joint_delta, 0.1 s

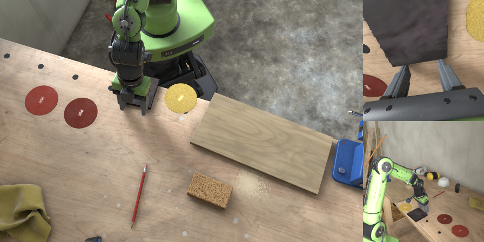R joints 19 17 -21 120 -6 30 7, 327 -219 22, 17 -15 -97, 66 76 0, 55. Torso joints 108. Camera 746 -273 923, -33 17 -93, 45 90 0

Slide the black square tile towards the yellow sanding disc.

R491488502517511503507500
